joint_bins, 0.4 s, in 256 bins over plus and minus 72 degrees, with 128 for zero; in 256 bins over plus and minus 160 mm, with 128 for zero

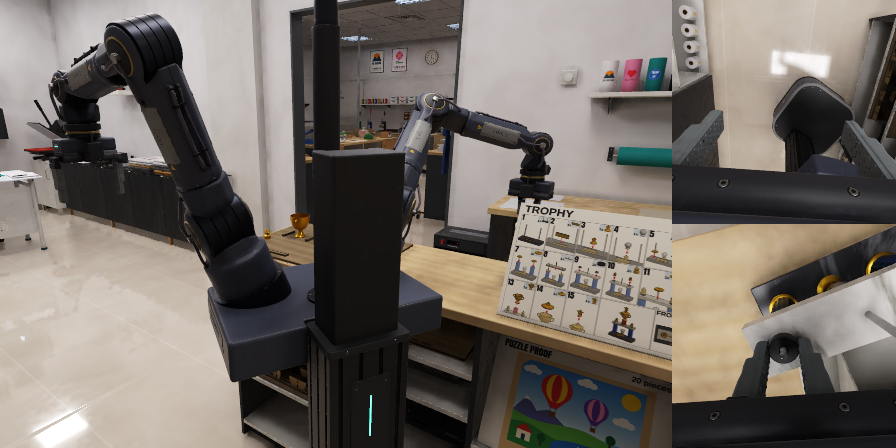R joints 42 35 -81 82 45 74 -54, 51 -677 1046, 0 0 -100, -92 -39 0, 27. L joints 10 -11 -17 100 -21 81 4, 278 439 1184, 0 0 -100, 50 -86 0, 110. Torso joints 589. Base. Camera -768 320 1361, 88 -40 -27, -42 -91 0

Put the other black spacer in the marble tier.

128 128 128 128 128 128 128 90 128 128 128 128 128 128 128 255 128 128 128 128
